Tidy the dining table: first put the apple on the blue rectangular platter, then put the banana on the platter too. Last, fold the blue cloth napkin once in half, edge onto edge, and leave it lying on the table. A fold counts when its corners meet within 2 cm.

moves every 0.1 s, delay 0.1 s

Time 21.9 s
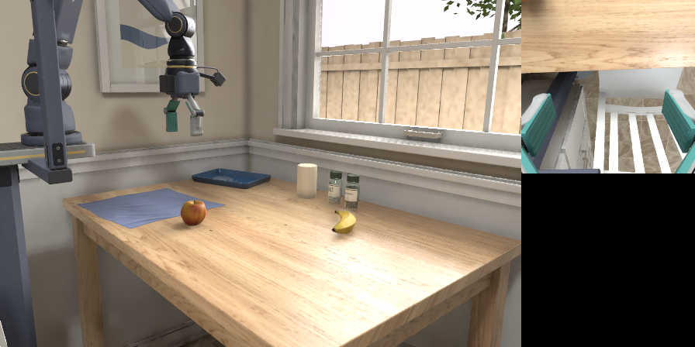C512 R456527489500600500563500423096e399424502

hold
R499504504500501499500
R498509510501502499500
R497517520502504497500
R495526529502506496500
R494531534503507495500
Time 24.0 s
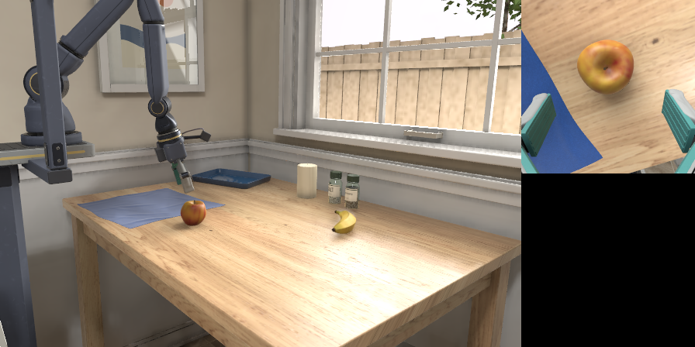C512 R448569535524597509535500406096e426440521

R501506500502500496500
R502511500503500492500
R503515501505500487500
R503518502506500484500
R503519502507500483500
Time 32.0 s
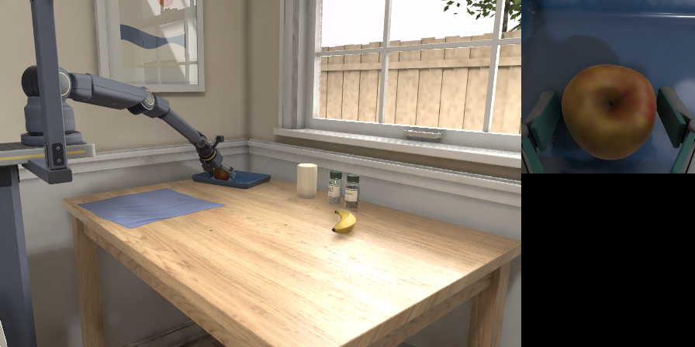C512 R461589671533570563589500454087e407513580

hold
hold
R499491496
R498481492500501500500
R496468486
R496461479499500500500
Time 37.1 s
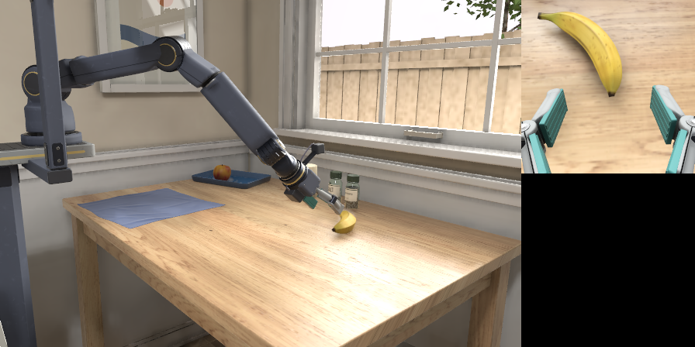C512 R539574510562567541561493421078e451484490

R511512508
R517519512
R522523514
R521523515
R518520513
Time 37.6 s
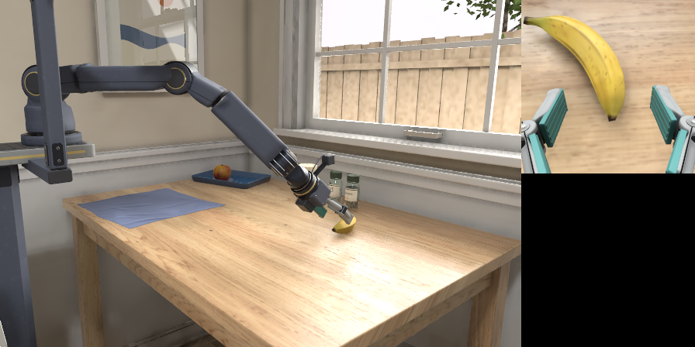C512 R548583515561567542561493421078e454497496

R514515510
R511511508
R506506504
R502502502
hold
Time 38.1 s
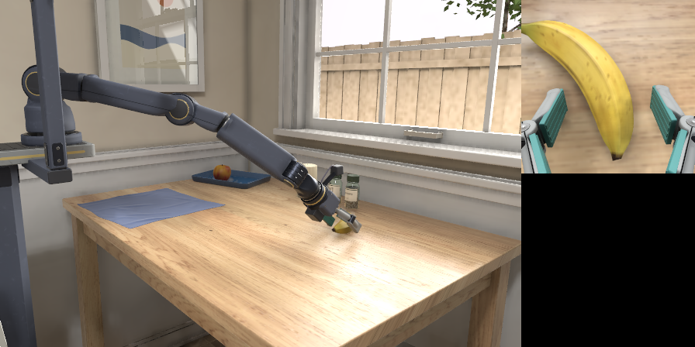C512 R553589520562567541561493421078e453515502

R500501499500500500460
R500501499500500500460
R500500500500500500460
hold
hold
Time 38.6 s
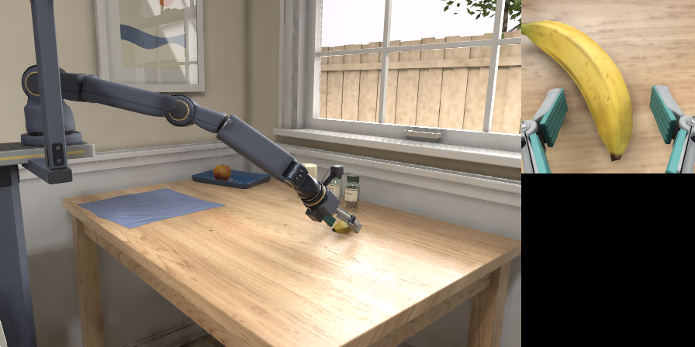C512 R553590519562567541561493421076e453516502

R500500500500500500460
R500500499500500500461
hold
hold
hold
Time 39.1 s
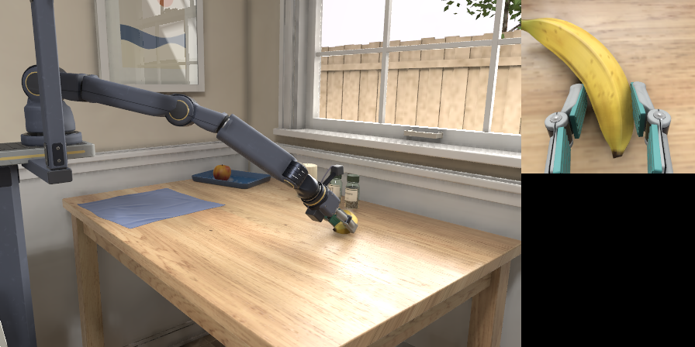C512 R553589519562567542561493421040e453516502

hold
hold
hold
R500501501
hold
R500501501500500500492
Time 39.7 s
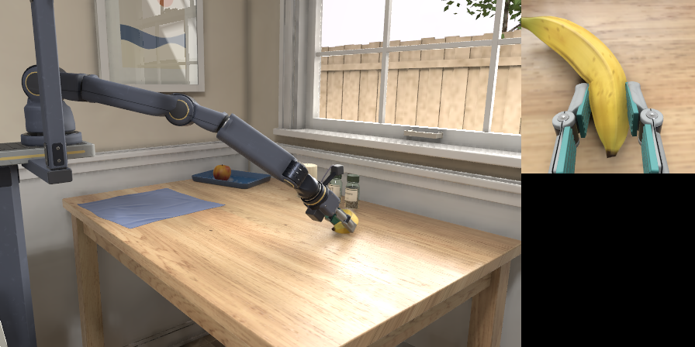C512 R553589519562567541561493421032e453515502

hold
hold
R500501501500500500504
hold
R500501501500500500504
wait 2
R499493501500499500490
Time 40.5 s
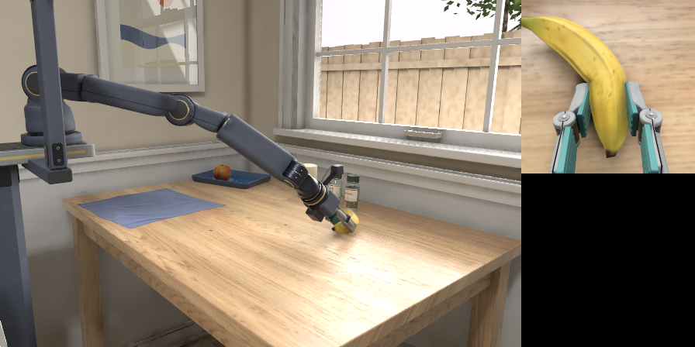C512 R553589519562567541561493421031e453515502

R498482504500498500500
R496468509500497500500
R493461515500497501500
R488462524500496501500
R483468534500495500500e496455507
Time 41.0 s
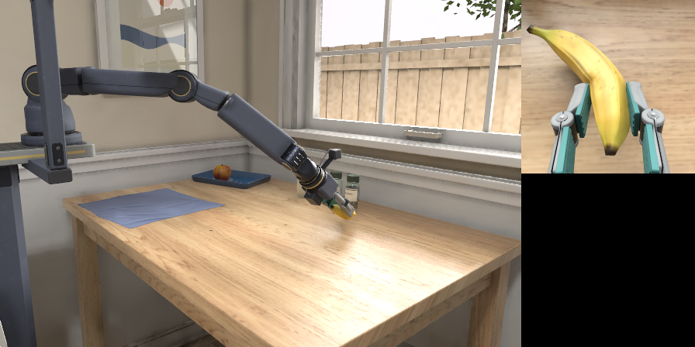C512 R551577523560567543563493423033e454499504

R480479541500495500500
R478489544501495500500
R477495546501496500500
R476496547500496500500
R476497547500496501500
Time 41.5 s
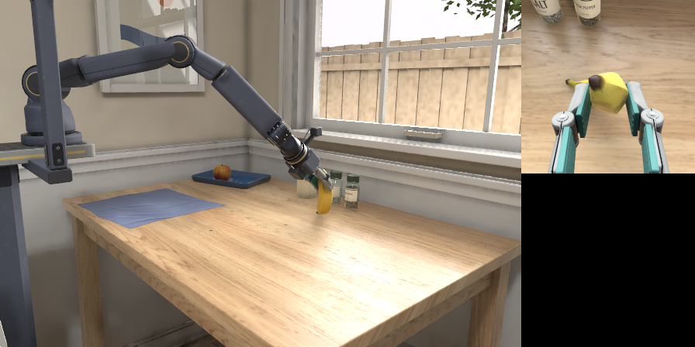C512 R540567545557567548569493428033e452481509

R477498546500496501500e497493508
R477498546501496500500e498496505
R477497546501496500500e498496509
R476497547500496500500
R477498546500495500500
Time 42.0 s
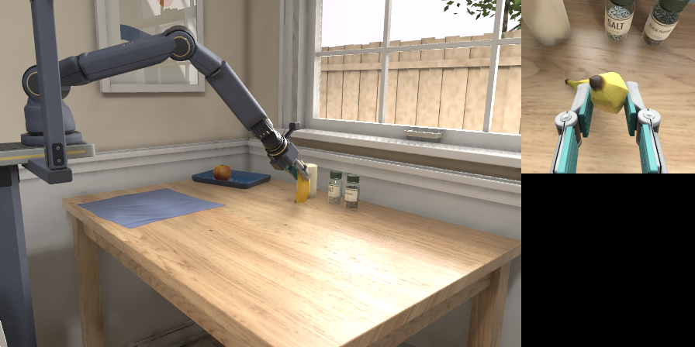C512 R528566571553567552574493433028e451477514

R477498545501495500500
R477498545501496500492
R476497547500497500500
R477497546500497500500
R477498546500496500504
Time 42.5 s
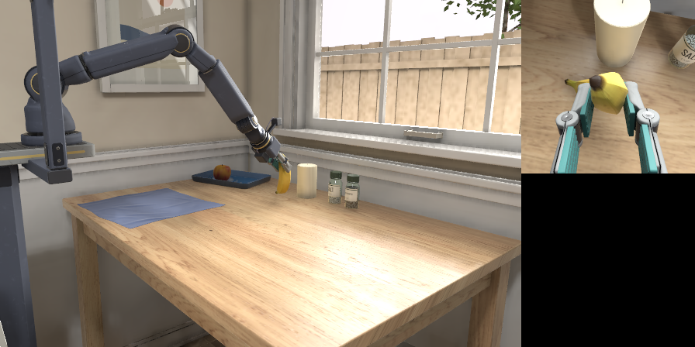C512 R515565596549567556579494439027e446474533

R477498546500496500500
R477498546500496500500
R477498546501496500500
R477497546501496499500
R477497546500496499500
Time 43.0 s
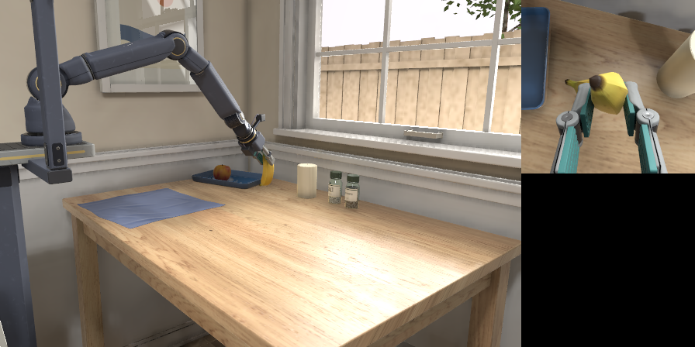C512 R502564622544567559583494445027e439475548

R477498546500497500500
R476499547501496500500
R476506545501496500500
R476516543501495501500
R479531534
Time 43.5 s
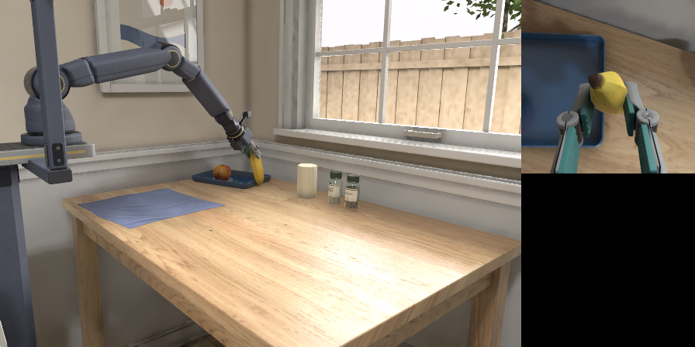C512 R490563646542567561586491451027e431483561

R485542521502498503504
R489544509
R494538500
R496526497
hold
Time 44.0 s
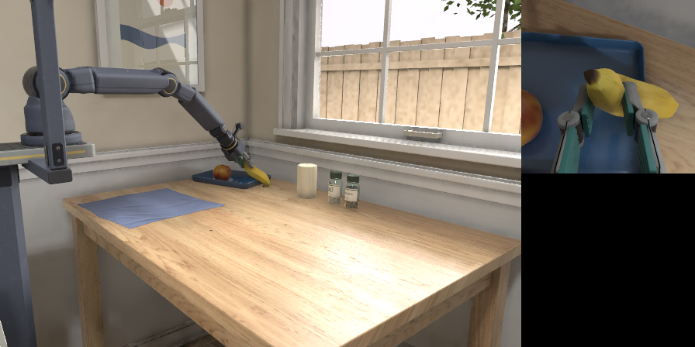C512 R485575658541565564588490453025e428500568

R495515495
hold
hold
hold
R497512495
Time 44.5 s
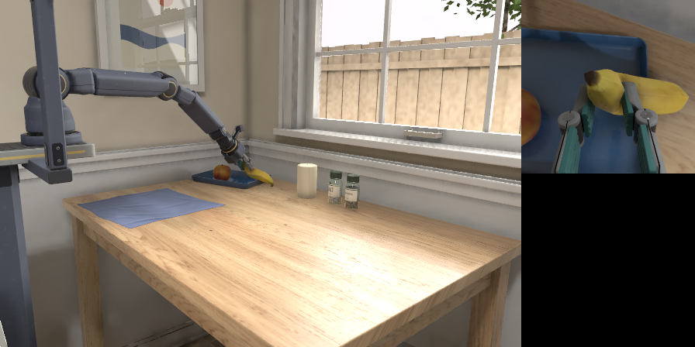C512 R485577658541565564588491453025e428502568

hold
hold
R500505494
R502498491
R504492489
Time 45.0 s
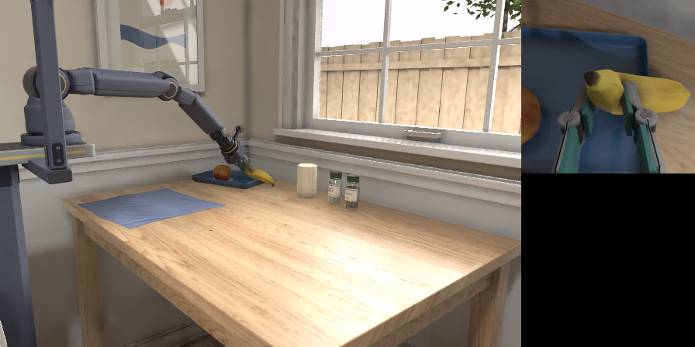C512 R485577658541565564588491453025e428501567

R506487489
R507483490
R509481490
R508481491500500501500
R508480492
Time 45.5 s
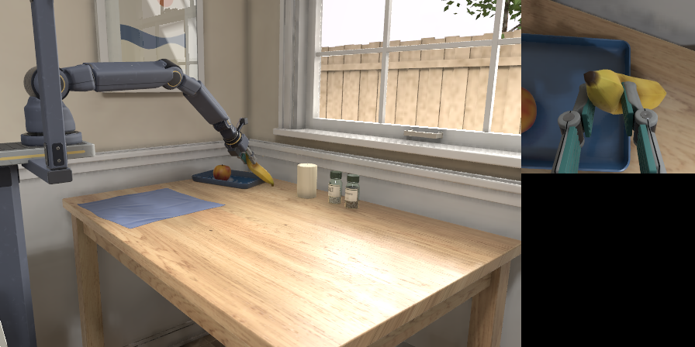C512 R488569653539567564588493453025e433493562

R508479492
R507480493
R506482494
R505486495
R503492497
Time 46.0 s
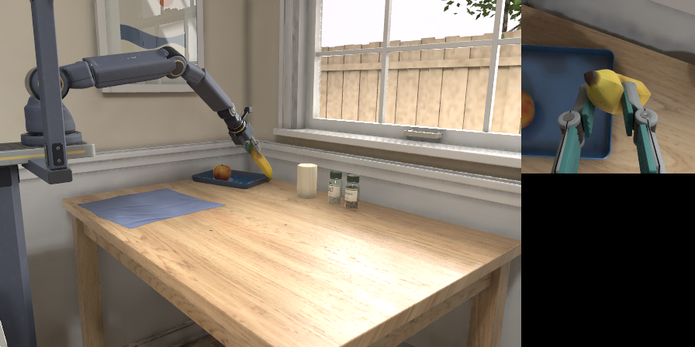C512 R492558649539567563588494453025e436485556

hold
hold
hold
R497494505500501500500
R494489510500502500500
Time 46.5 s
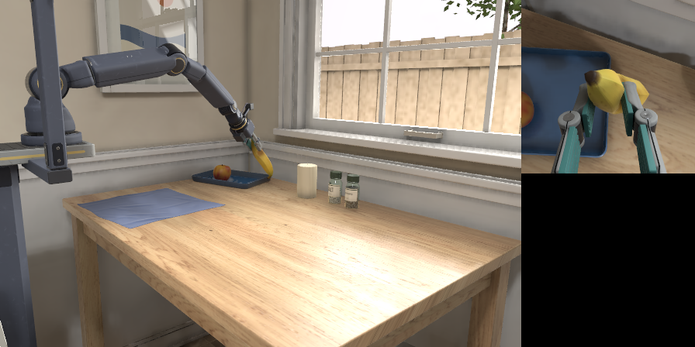C512 R493556648539567564588494453025e437484555

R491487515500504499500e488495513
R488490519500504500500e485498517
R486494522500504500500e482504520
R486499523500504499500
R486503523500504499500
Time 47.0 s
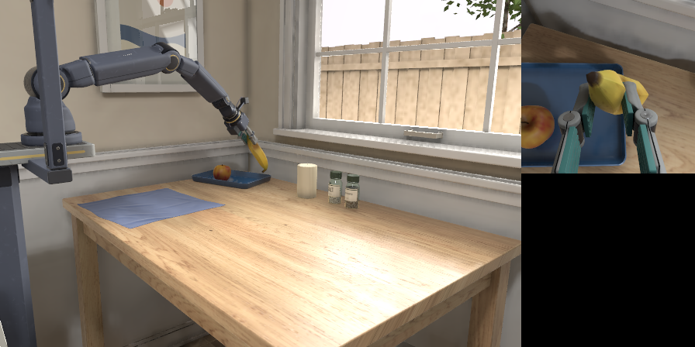C512 R487551657542567561585494448025e430483563

R487504522500504500500
R490507517501503500500
R493510511
R497511506
R498512503
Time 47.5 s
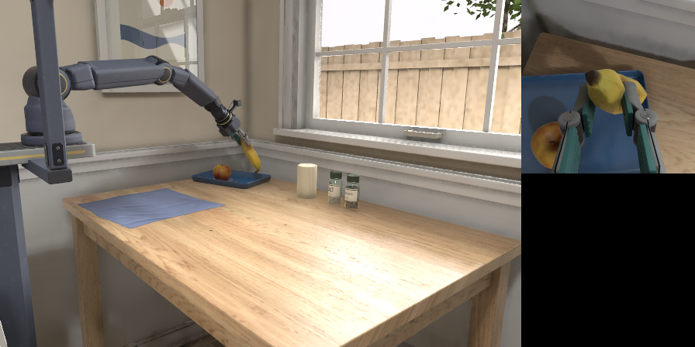C512 R481555667546567559582494443025e423491571

R499512501
R500511500
R500507500
hold
hold
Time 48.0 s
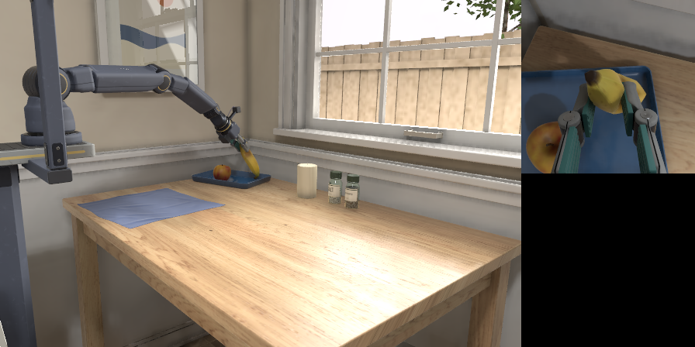C512 R481561668546567559582494443025e422497572

hold
R497503497
R494506493
R493507490
R493507488499501500500
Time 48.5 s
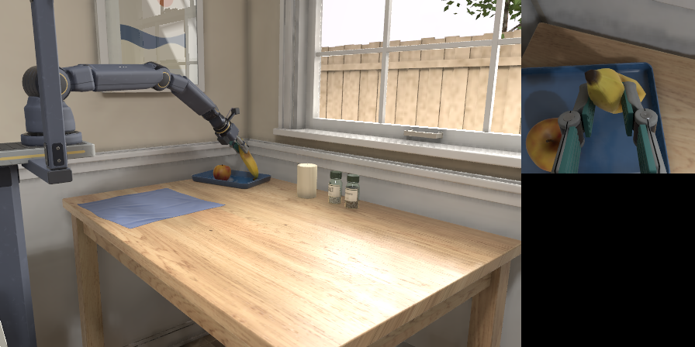C512 R479562666546566559582494443025e421494573

R493508488
R492509489
R493510490
R493511490
R494512491
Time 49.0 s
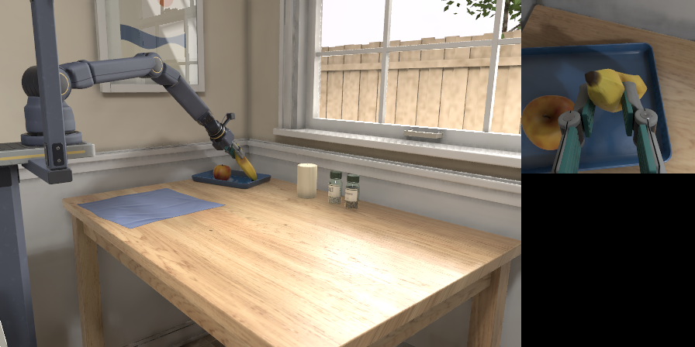C512 R476567660547567558582493443025e415487576

R495513492
R495514493499500501500
R496513494
R498509496
hold
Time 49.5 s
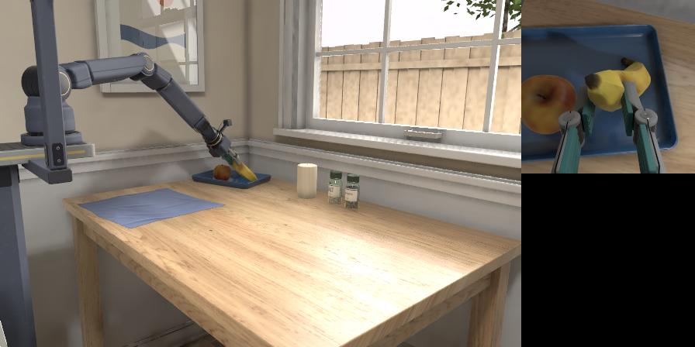C512 R473572657546567558582493443025e408488580

hold
hold
R502499503501500500500
R505497508502500499500
R507497510503500498500
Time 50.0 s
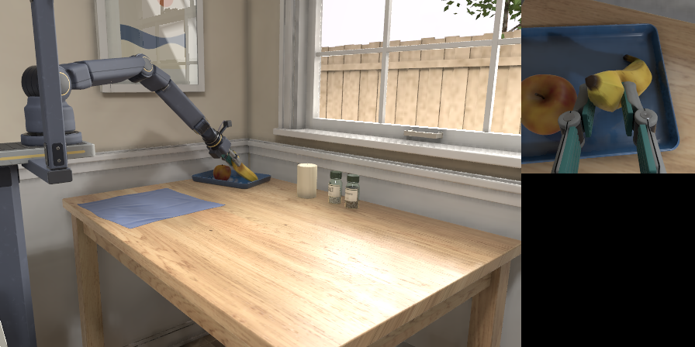C512 R473573657547566559582493443024e407489580

R508497511503500498500
R507500512503499498500
R507501512504499497500
R506503511504500498500
R505503510503500498510
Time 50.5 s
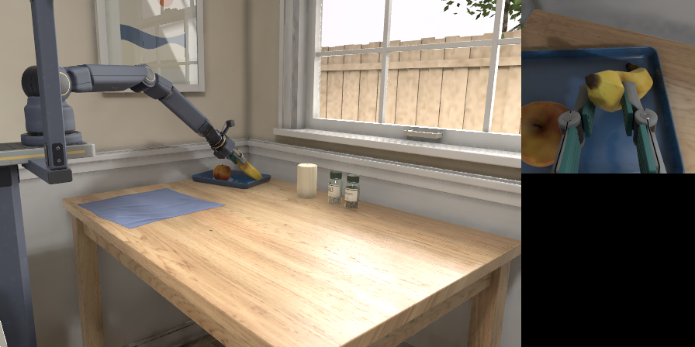C512 R477572664550560563582493443024e409496580

R504502506502499499506
hold
R500500500
R500500500500500500500
hold
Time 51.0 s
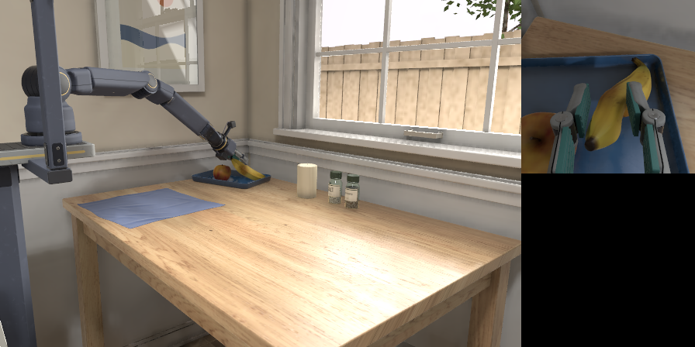C512 R479573666550558565582493443034e410501580

hold
hold
hold
hold
hold
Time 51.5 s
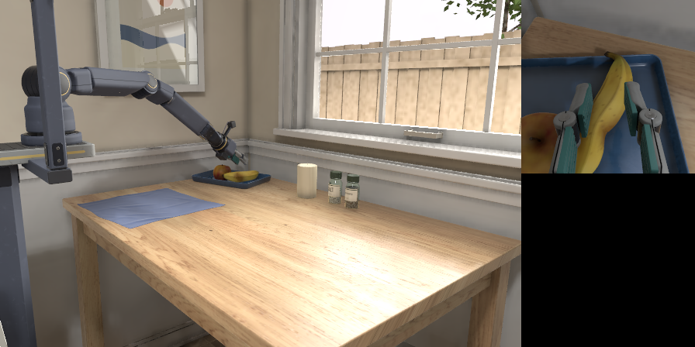C512 R479573666550558565582493443031e410501580

hold
hold
R497492496
R492483492
R483475488499502502500
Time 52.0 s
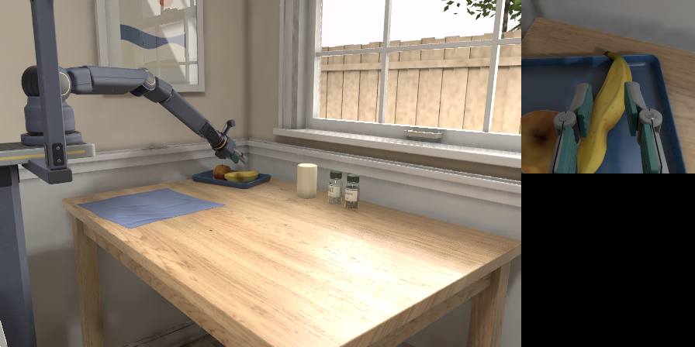C512 R478570664550557565582493443031e408499580

R473473482498506505500
R460484480495513512500
R450498480491520519500
R442506481489522523500
R438510481489522524500e502476490
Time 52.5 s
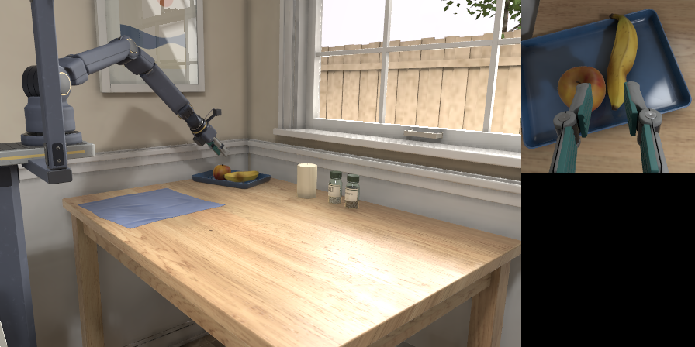C512 R458563655549573548567504426031e396476581

R437512481489523523500e501486494
R437512480489523523497e499492497
R437511481490523524500
R439512482490522524500
R451517485490520522500
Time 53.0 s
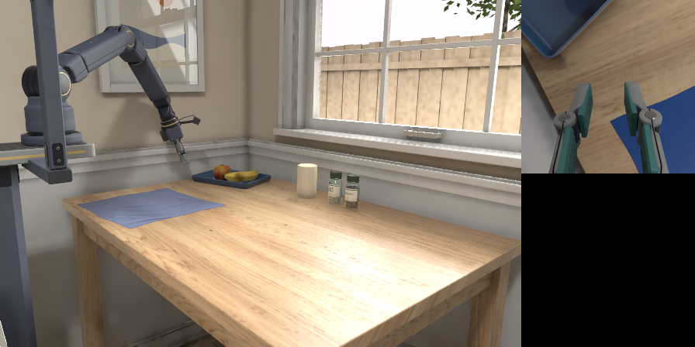C512 R424569644525596515527508404031e395468579

R466523490491518519500
R481524494494514514500
R492519497496509509500
R498510499498504505500
R500503500
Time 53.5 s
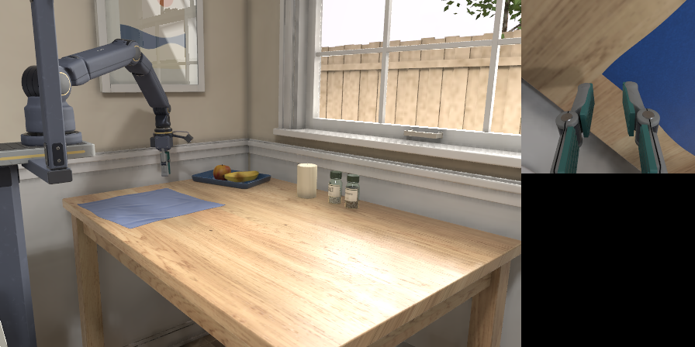C512 R411579640501600500501500400028e398477581

hold
hold
R499506500
R498513501
R498518501500501501500
R498520501
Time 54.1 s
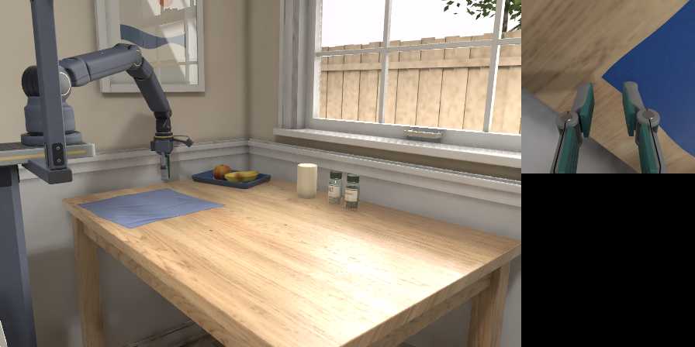C512 R411583640500600500500500400028e399480582

R499518500
R500514500
R500510500
R500508500
hold
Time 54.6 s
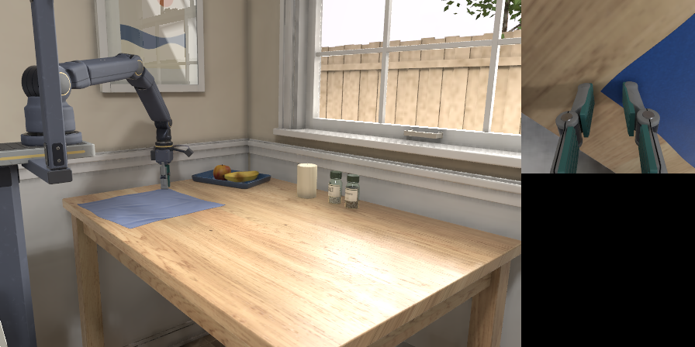C512 R410591640499600500500500400028e399487583

hold
R500502500500500500472
hold
hold
hold
hold
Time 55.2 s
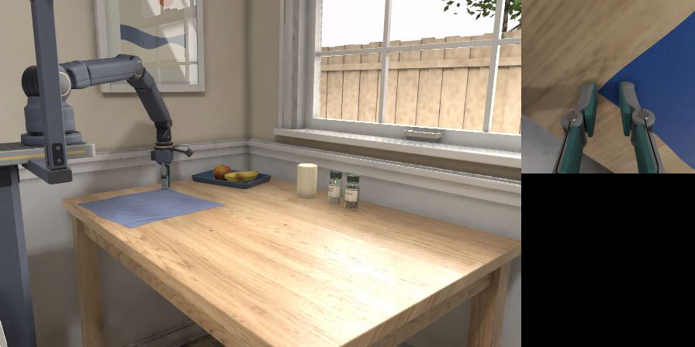C512 R410591640500600500499500400017e399488583

hold
hold
hold
hold
hold
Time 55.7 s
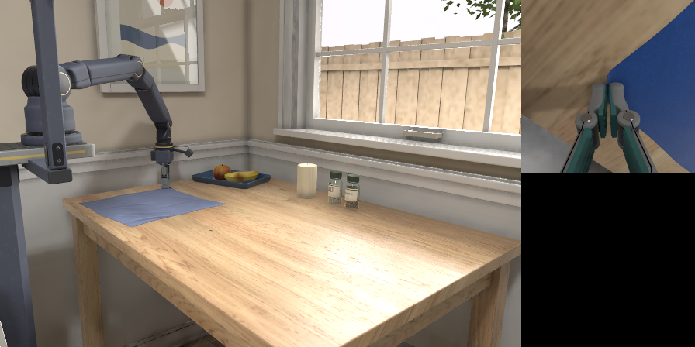C512 R410591640500600500499500400002e399488583

hold
hold
R504494496500496500500
R509485492500490500500
R515473487500484500500
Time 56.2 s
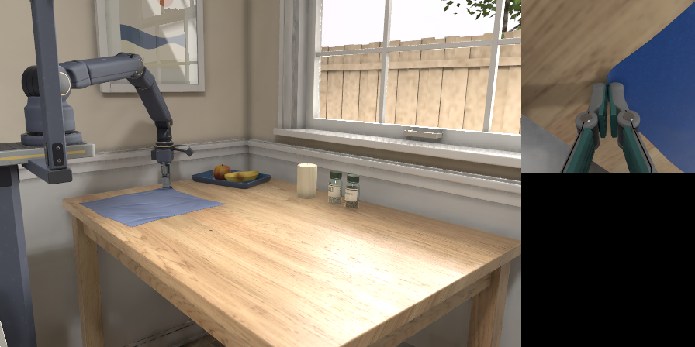C512 R412590639500600500504500400001e400487583

R520466481500478500500
R527467475500474500500
R531471470499471500500
R535479467499471500500
R537486465499472500500e531484471
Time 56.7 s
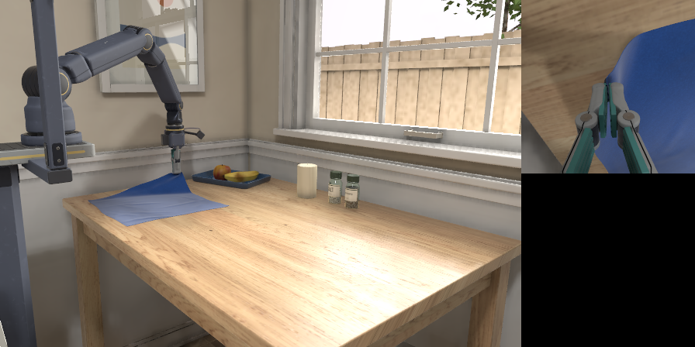C512 R425573626500600501548501412001e410469573

R539493464499473500500
R539499464499473500500
R538502464500474500500
R538504463500474500500
R536509463500473500500
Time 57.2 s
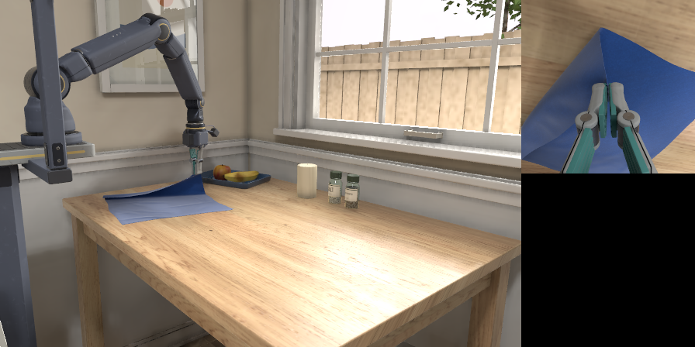C512 R446571607500600501585500447001e426464557

R533516463499473500500
R528522465499474500500
R523524469500476500500
R516521477500481499500
R509515485500488499500
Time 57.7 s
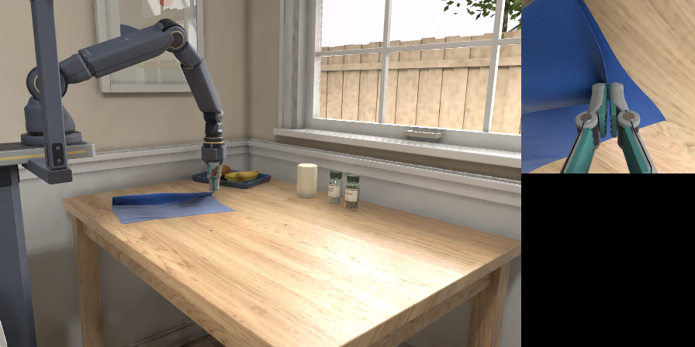C512 R462582588499600500600501492001e439469543

R503508493500494500500
hold
R500500500
hold
hold
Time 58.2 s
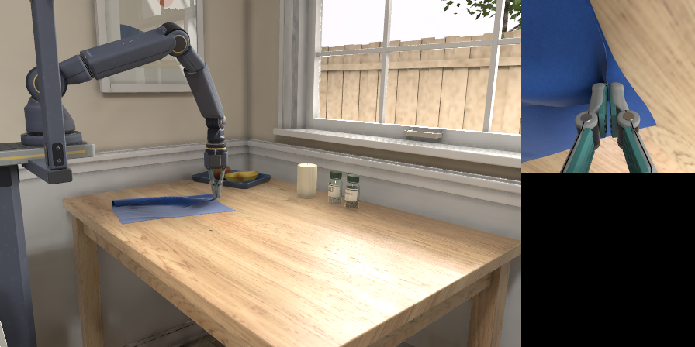C512 R463585586500600500600500500001e441472541

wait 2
R505500495500504500500
R509501489500507500500
R512501486500509500500
R513502484500511500500
R514502484500512500500
R514502484500512500500
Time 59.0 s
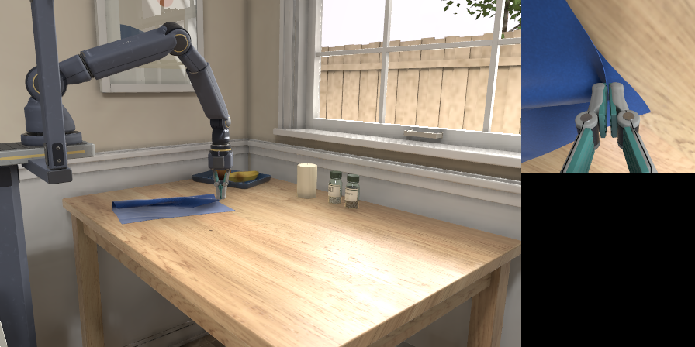C512 R468585580500600500599500487001e443472538

R512502486500510499500
R510501489500508499500
R505500494
hold
hold
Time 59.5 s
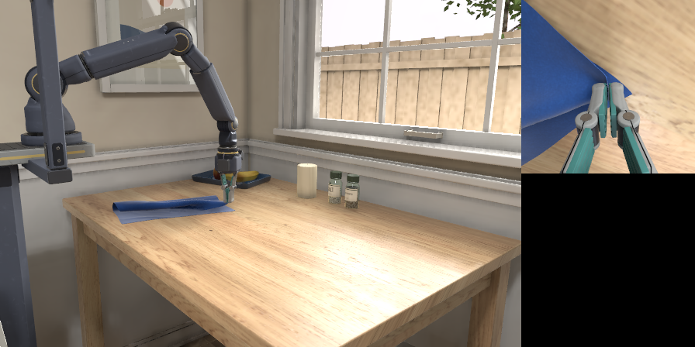C512 R474586573500600500596500471001e444472535

R500500500
R500499501500501500500
R496493505500505500500
R492486510500509500500e495490503
R488481516500514501500e491486507
R484478520500517501500e487484513
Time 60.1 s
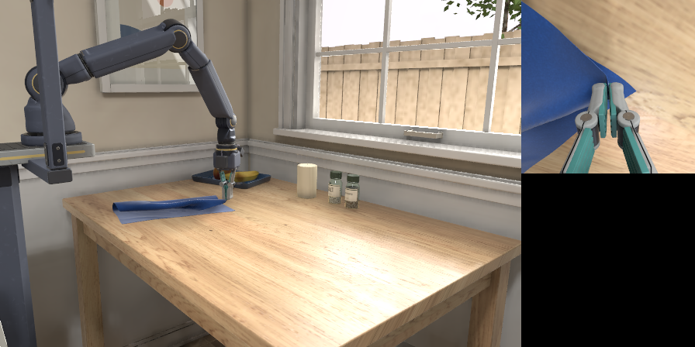C512 R472583575501600500593499464001e443470535

R482480524500518500500
R481484525500519500500
R480488526500519501500
R479493528500518500500
R478498530500518500500
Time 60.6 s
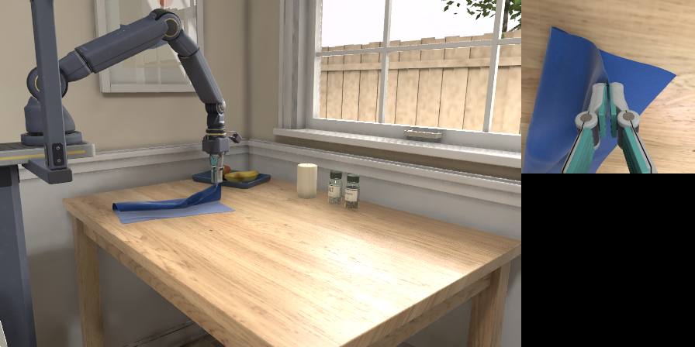C512 R462573588500600500575500434001e435462544

R477501530500519500500
R476503530500519500500
R477503530501518500500
R482502525501514500500
R487502517500510500500
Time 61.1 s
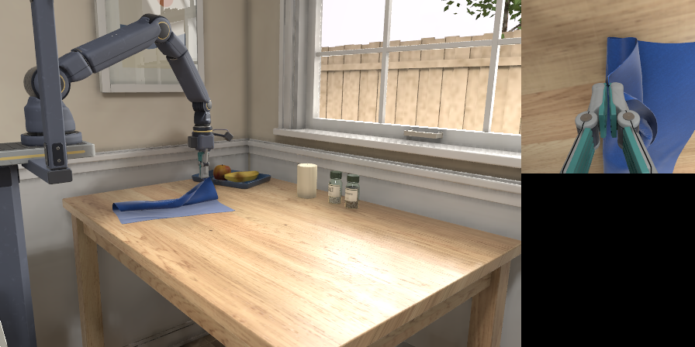C512 R450573605500600500548500412001e425464558

R493501509500506500500
R498500503
R500500500
hold
hold
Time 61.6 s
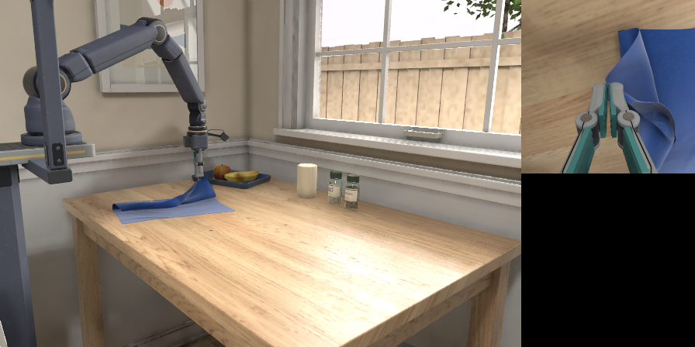C512 R446574609500600500539500408001e422465561

hold
R499491504500502500500
R498481507500505500500
R496472510500508501500
R495466513500509501500
R494464515500510500500
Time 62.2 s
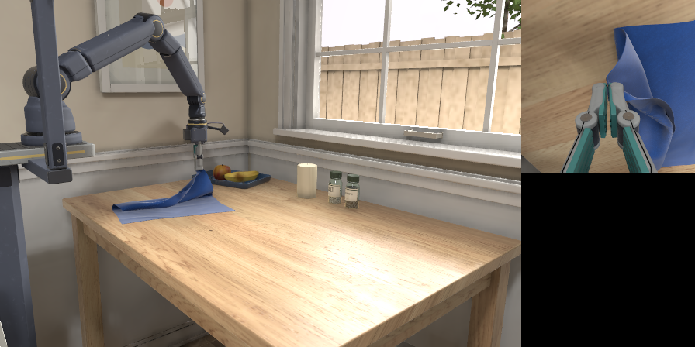C512 R445566612500600500533500405001e420461561

R494465516500511500500
R492470521500513500500e490496504
R488478527500514500500
R486494531500515500500
R485509532500515500500
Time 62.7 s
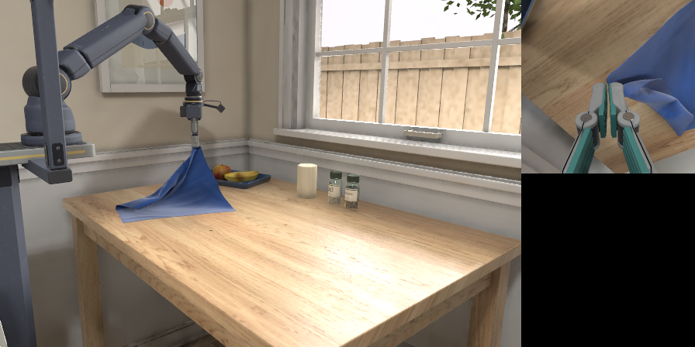C512 R441549623500600500511500401001e413457563

R485520530500512500500
R487526528500511500500
R487528527501510500500
R488526525501509499500
R490521521501508499500
